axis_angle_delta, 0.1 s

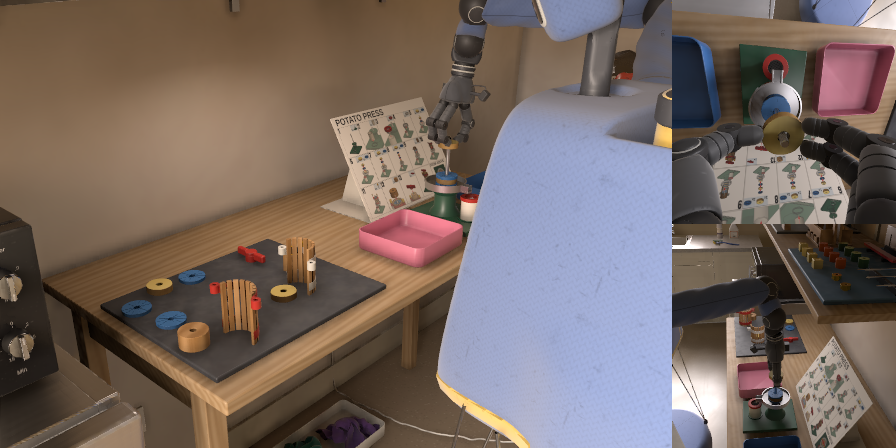R 669 -472 210, 4 16 -99, -7 99 16, 43, tips 0 -36 159, 15 29 159, -15 31 159. Base. Camera -376 844 645, 70 -61 -37, -66 -75 0

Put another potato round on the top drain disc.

position: 0.0 0.0 -1.8; rotation: 0.74 0.67 -0.02 0.5; gripper: 2.8; thumb: 0.0 0.4 0.0; index: 0.0 -0.5 -0.2; middle: 0.0 -0.4 -0.2
base: 0.0 0.0 0.0
